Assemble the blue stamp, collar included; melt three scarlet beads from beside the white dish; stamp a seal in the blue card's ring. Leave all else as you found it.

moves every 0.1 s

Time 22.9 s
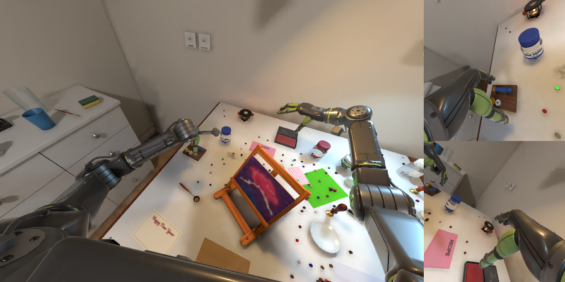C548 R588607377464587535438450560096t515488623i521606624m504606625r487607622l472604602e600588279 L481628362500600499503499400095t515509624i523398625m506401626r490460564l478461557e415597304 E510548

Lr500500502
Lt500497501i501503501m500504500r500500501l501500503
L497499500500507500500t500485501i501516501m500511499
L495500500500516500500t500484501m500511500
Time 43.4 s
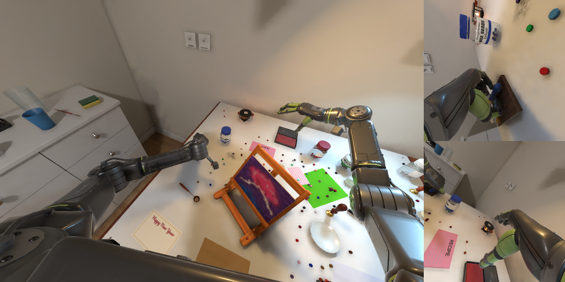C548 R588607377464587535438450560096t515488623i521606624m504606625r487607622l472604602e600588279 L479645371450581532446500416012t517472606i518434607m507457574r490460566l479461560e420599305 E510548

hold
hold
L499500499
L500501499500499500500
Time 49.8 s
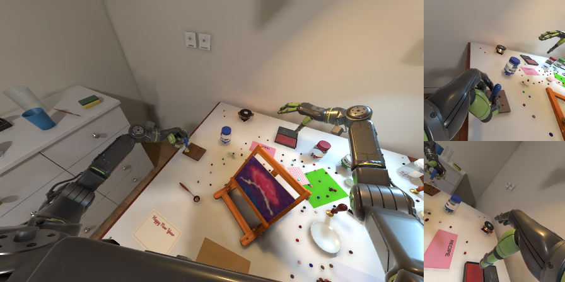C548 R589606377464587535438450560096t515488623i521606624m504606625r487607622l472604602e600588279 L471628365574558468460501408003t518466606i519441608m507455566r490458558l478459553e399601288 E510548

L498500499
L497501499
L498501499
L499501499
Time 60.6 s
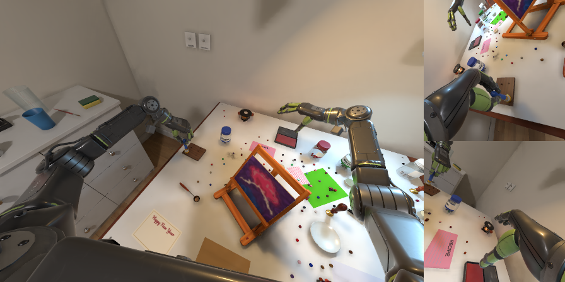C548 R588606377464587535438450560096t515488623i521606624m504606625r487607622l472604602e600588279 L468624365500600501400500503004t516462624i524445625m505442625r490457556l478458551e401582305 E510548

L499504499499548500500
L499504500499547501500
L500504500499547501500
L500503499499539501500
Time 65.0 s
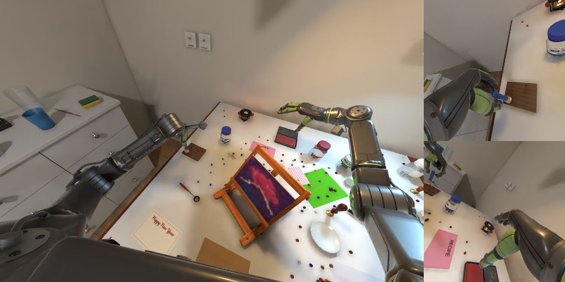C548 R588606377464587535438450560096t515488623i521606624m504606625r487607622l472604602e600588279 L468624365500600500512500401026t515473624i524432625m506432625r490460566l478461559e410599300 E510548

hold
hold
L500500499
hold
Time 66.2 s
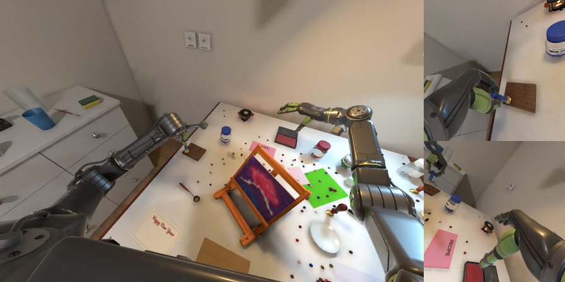C548 R588606377464587535438450560096t515488623i521606624m504606625r487607622l472604602e600588279 L469624365499600500512500401014t515468624i523438625m506441625r490460566l478461559e410599300 E510548

Lt500496500m500502500
Lt500501500i500505500m500499500
Li500506500
Li500506500
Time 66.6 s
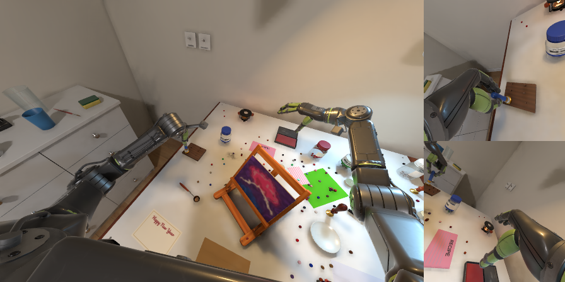C548 R588606377464587535438450560096t515488623i521606624m504606625r487607622l472604602e600588279 L469624365499600500512500401011t515468625i524444626m506440626r490460566l478461559e410599300 E510548

Li500506500
Lt500493499i499502499m500504499
Lt501486496i498504497m500507497r500500497l501499498
Lt501488497
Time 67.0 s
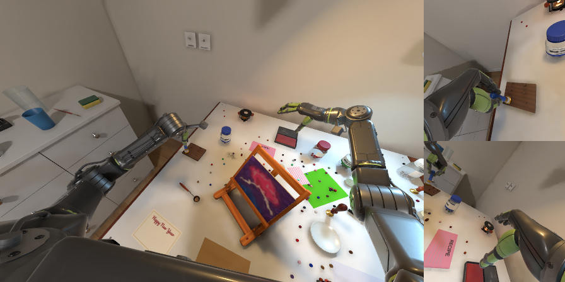C548 R588606377464587535438450560096t515488623i521606624m504606625r487607622l472604602e600588279 L469624365499600500512500401006t515465624i523448625m507441626r490459564l479461558e410599300 E510548

Lt501488496i499505498m499508497r500500497l501499497
Lt501487496m499509496r500500497
Lt501485495i499506498r500500497l500500498
Lt501485495m500510495r500500497l500500498
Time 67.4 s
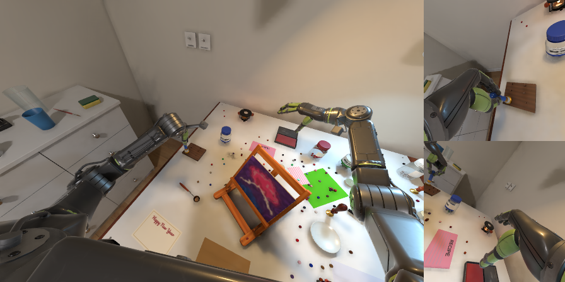C548 R588606377464587535438450560096t515488623i521606624m504606625r487607622l472604602e600588279 L469624365499600500512500401004t516464624i523450624m506441626r490459561l479460555e410599300 E510548

Lt501485495m499511495r500500497l500500498
Lt501484495l500499498
L499498499m499512495r500499497l500499498
Lt500484494l500499498
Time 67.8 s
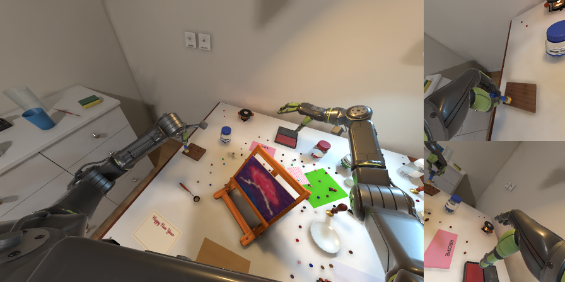C548 R588606377464587535438450560096t515488623i521606624m504606625r487607622l472604602e600588279 L469624365499600500512500401003t516463624i523451624m506441626r490459558l479459553e410599300 E510548

Lt500484494m500513494l500499498
Lt500483494m500514494r499499499
Li499504498m500515493
L500499499t500491497i499502499m500508497
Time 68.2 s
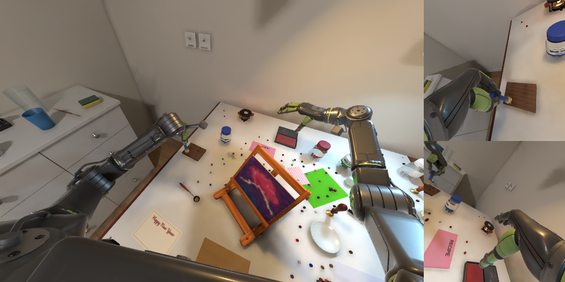C548 R588606377464587535438450560096t515488623i521606624m504606625r487607622l472604602e600588279 L469624365499600500512500401003t516463624i523451624m507440626r490458557l478458551e410599300 E510548

L500499498t500499500i500499500m499500500r501501500l500500501
Lt500502500i500497500m499498500
L499499497t500504499i500496500m499496499
L499499497t500509500i501486501m500492499r500501502l501501502
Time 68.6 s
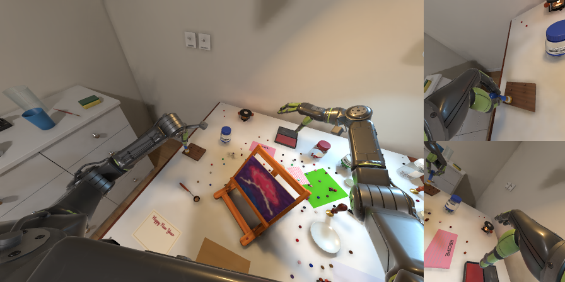C548 R588606377464587535438450560096t515488623i521606624m504606625r487607622l472604602e600588279 L469624364499600500512500401009t516466624i523448624m506437626r491459557l478458552e410599300 E510548

Lt499509500i501486501m500493499r499500504l501502503
Lt499505501m500497500r499501503l501502505
Li500495501r500500506
Lm500502500l500501504
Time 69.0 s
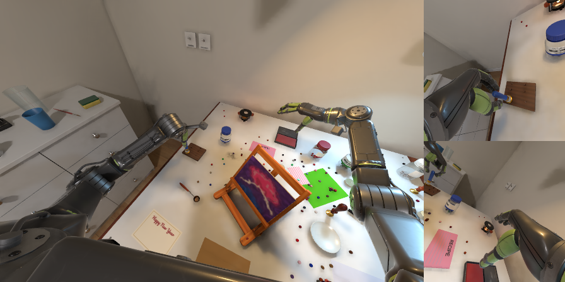C548 R588606377464587535438450560096t515488623i521606624m504606625r487607622l472604602e600588279 L469624364499600500512500401025t515473625i524434625m506433626r490460562l479460557e410599300 E510548

L500499499t500493500i500503501m500506500r500500505
L501499498i500505500l500500502
Li500506500m500506500
Lt500495500i500506500m500506500
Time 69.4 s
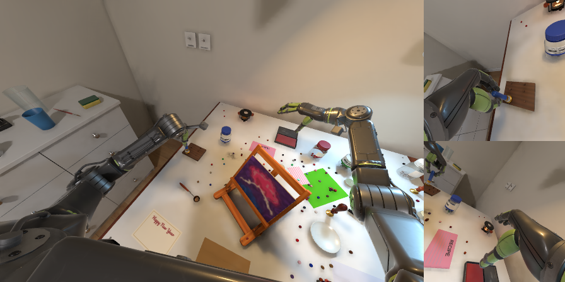C548 R588606377464587535438450560096t515488623i521606624m504606625r487607622l472604602e600588279 L469624364499600500512500401013t515467625i524439626m506439626r490460566l479461559e410599300 E510548

L500499499t500496500i500505500m500506500
Lt500495500m500506500
Lt500496499i499503499m500502499
Lt501487495i498507497m500505496r500499498l500500498
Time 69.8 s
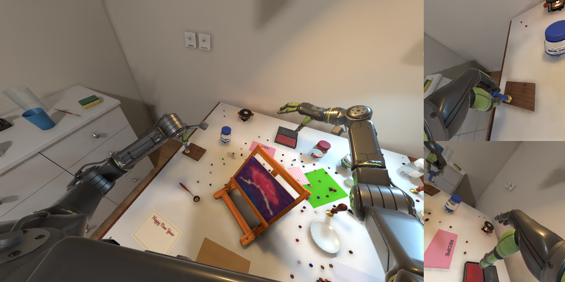C548 R588606377464587535438450560096t515488623i521606624m504606625r487607622l472604602e600588279 L469624364499600500512500401009t515466625i524441626m506443626r490460566l479461560e410599300 E510548

Lt502479492i498511496m500509495r500500497
Lt503477490i498512495m500510494l501500497
L500499499i498512495m499510495r500500497
Lr500500497l501499498
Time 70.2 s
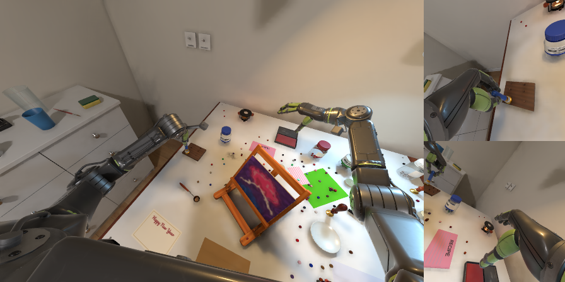C548 R588606377464587535438450560096t515488623i521606624m504606625r487607622l472604602e600588279 L469624363499600500512500401006t515463624i525442625m506443625r490460563l479461557e410599300 E510548

Ll501500498
Lt502480492i496514495r500500497l500500498
L499500499
L498501499m501507497r500499497l500500498
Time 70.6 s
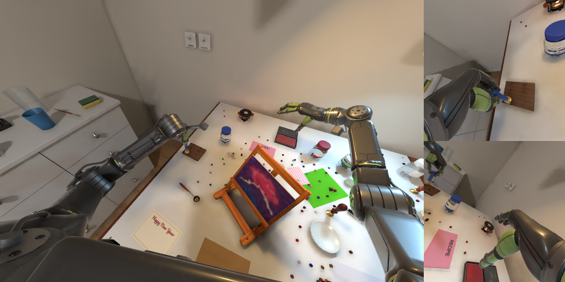C548 R588606377464587535438450560096t515488623i521606624m504606625r487607622l472604602e600588279 L469624364500600500512500401004t515462623i524440626m505445624r490460559l479460554e410599300 E510548

L497502499500514500500
L497503500499533501500i497516494r500499498l500499498
L497503500499544501500
L498503500499546500500
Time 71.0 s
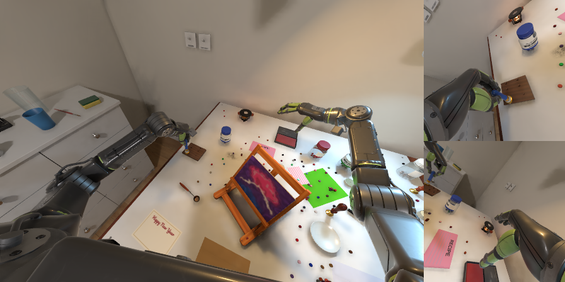C548 R589606377464587535438450560096t515488623i521606624m504606625r487607622l472604602e600588279 L469624364499600500464499407004t517462624i525441626m506446624r490459557l478459552e402595298 E510548

L498503500499547500500t499480492m500505498r499499499l500499499
L498503500499547500500
L498503500499547500500
L498503499499547500500r500499499
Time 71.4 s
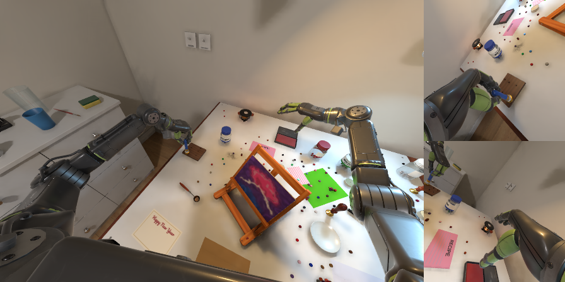C548 R588606377464587535438450560096t515488623i521606624m504606625r487607622l472604602e600588279 L468624364499600500413499451004t517462624i525441626m506446624r490458557l478459551e398588299 E510548

L499503499499547500500
L499503500499547500500
L500503500499547500500
L500503499499547500500
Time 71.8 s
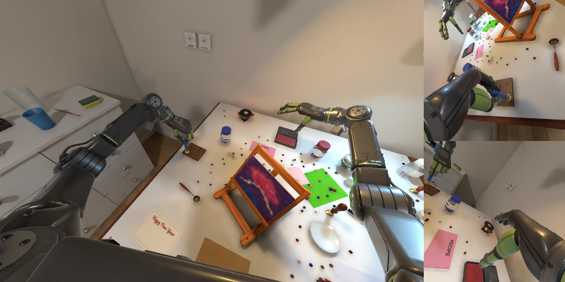C548 R588606377464587535438450560096t515488623i521606624m504606625r487607622l472604602e600588279 L468624365500600500402499518004t517462624i525441626m506446624r490458556l478459551e407585308 E510548

L500504499499548501500
L500504499499548501500
L500503499499540501500
L499503499499522501500
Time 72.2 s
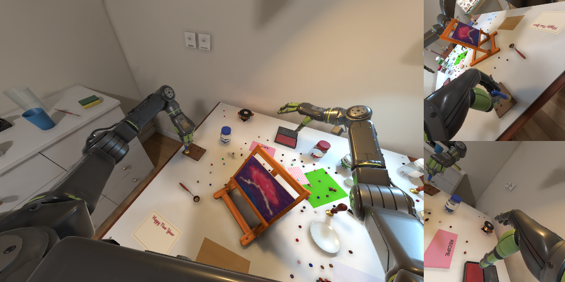C548 R588606377464587535438450560096t515488623i521606624m504606625r487607622l472604602e599588279 L468624365500600500430500571004t517462624i525441626m506446624r490458556l478459551e423579318 E510548

hold
hold
L499499499500500500500
hold
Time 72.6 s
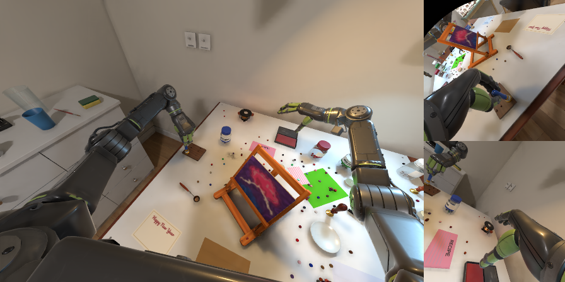C548 R588606377464587535438450560096t515488623i521606624m504606625r487607622l472604602e600588279 L469624365500600500432500573004t517462624i525441626m506446624r490458556l478459551e425579319 E510548

hold
hold
Lt498481492m500504498r500499500
L499501499t499491497i498508497m500502499
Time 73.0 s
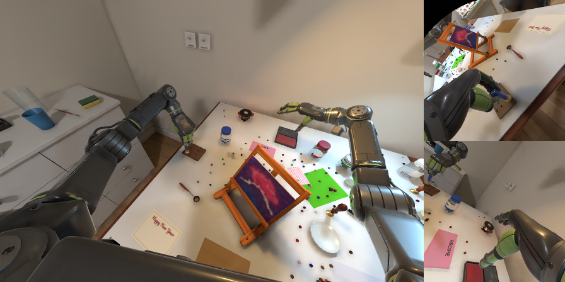C548 R588606377464587535438450560096t515488623i521606624m504606625r487607622l472604602e600588278 L469624365500600500432500573004t516462624i525441626m506446624r490457556l478459551e425579319 E510548

L498502499t500501500i500499500m500499500r500501500
Lt500502500i500497500m500497500r500501500
L499502499t500504500i500496500m500495500
Lt500509500i500492500m500488501r500501502l500501501
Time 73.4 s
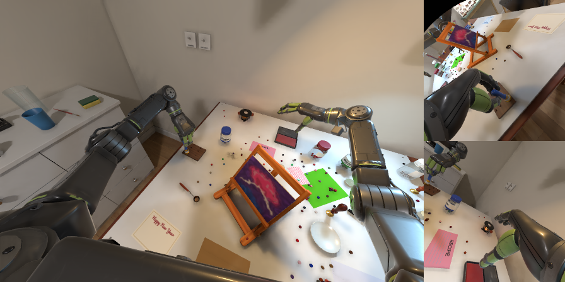C548 R588606377464587535438450560096t515488623i521606624m504606625r487607622l472604602e600588278 L468625365499600499432500573010t516465624i525437626m506443624r490458556l478459551e425579319 E510548

Lt499510500i499493499m500489501r500501504l501503503
Lt499507501i499496500l501502505
Lm500498500r500501506
Li499501500l500500502
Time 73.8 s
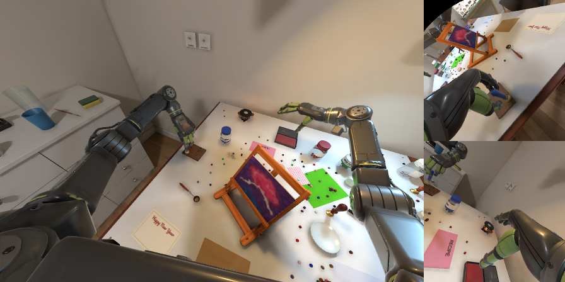C548 R588606377464587535438450560096t515488623i521606624m504606625r487607622l472604602e600588278 L468625365499600500432500573028t515474625i524431626m506432625r490459561l479461556e425579318 E510548

Lr500500504l500500502
Lr500500502
Lr500500502l500500502
L499499498501486500500
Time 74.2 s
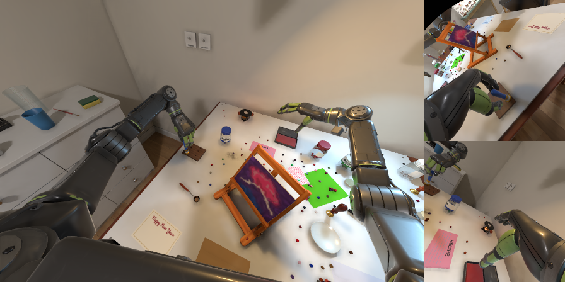C548 R588606377464587535438450560096t515488623i521606624m504606625r487607622l472604602e600588278 L468625365499600500430500571027t515474625i524432625m506433625r490460565l478461558e425579318 E510548

L498500498501463500500l500500502
L497500498501448499500
L497498498501444499500
L498497497501445499500
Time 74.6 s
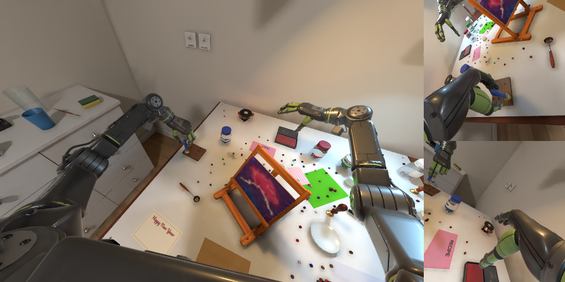C548 R589606377464587535438450560096t515488623i521606624m504606625r487607622l472604602e600588278 L468625364499600500401499515027t515474625i524432625m506433625r490460566l478461559e408586308 E510548

L500498497501446499500
L501498498501447499500e480513474
L500497498501449499500e491517479
L500497498501451499500
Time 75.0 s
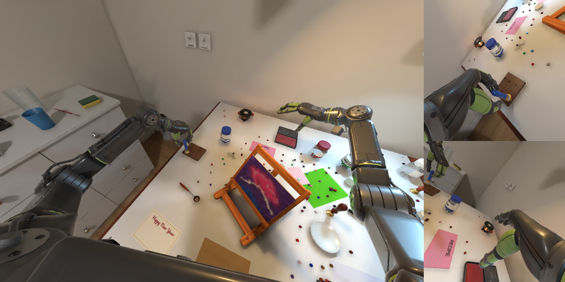C548 R589606377464587535438450560096t515488623i521606624m504606625r487607622l472604602e600588279 L468624363499600500425500433027t515474625i524432625m506433625r490460566l478461560e398591297 E510548

L500498498501450499500
L501498498501449500500
L501498497500447500500
L502498497500449500500
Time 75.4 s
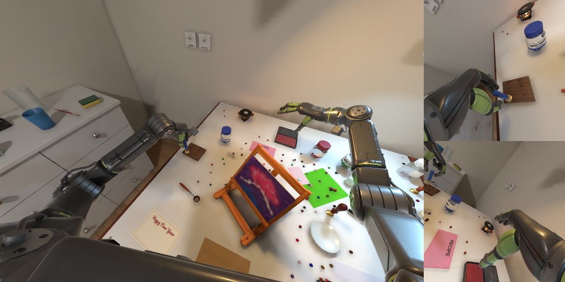C548 R588606377464587535438450560096t515488623i521606624m504606625r487607622l472604602e600588279 L468624363500600500492500400027t515474625i524432625m506433625r490460566l478461560e404598296 E510548

L501498498500467500500
L500498498500488501500
L499499498500498501500
hold
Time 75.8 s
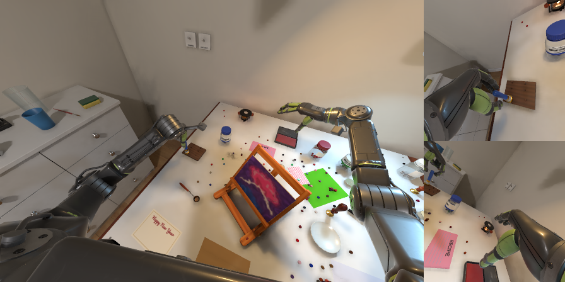C548 R588606377464587535438450560096t515488623i521606624m504606625r487607622l472604602e600588279 L468623363500600501512501401027t515474625i524432625m506433625r490460566l478461560e411602298 E510548

L500500499t500493499i500505500m500504500
L501500500
L502499500t500494500i500505500m500504501
Lt500496500i500505500m500504500
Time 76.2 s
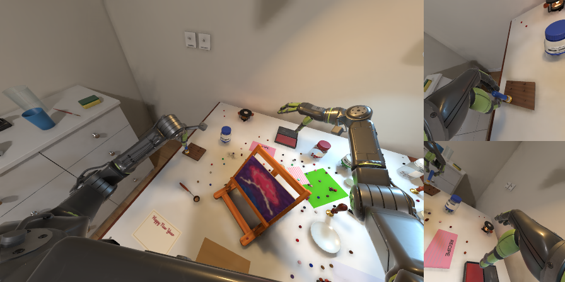C548 R588606377464587535438450560096t515488623i521606624m504606625r487607622l472604602e600588279 L469623363500600501512501401016t515468624i524438625m506437625r490460566l478461560e411602298 E510548

L500499499t500497500i500505500m500505500
Lt500496500i500505500m500506500
Lt500496500i500506500m500505500
L500499501t500499500i500501500m500501500
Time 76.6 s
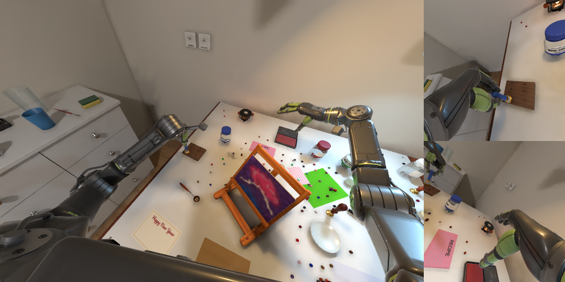C548 R588606377464587535438450560096t515488623i521606624m504606625r487607622l472604602e600588279 L469623363500600501512501401010t515466625i524442626m506442626r490460566l478461560e412602298 E510548

L501499502t501491497i499505498m500503498r500500499l501500499
Lt502482493i498508496m499507496r500500497l501500497
L500499500t502477490i498511495m499510494
Lt502479491r500500497
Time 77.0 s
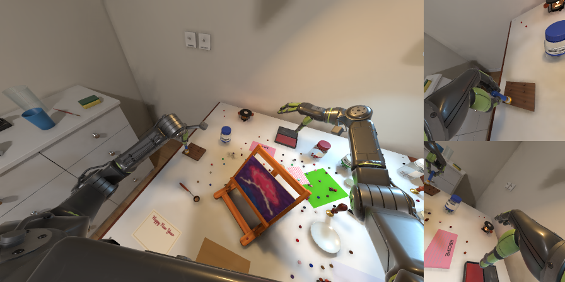C548 R588606377464587535438450560096t515488623i521606624m504606625r487607622l472604602e600588279 L469623364500600501512501401006t515463624i524442625m506443624r490460563l479461557e412602298 E510548

Lt502480492i497513495m500510495r500500497l501499497
Lm500510496
Lr500500497
Lr500500497l500500498
